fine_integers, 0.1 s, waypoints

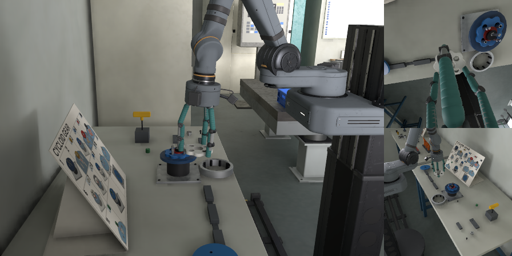R 466 94 155, 7 1 -100, 56 -83 3, 84. Base. Camera 559 1097 532, -7 -95 -30, -100 7 2
46631,9358,15502,29913,9099,1016,8386,0,0,0

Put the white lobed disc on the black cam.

48066,5683,16099,29905,8793,1324,7783,-4,65,1
